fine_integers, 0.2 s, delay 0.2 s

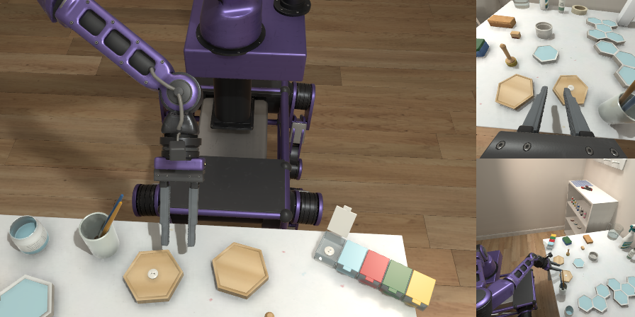R 517 -56 70, 77 1 -64, 2 -100 0, 33. Camera 868 63 763, -61 -3 -80, -6 100 0
51672,-5622,6951,-28387,-223,-13230,3264

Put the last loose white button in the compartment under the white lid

52060,-9029,6071,-28665,1933,-14012,3264
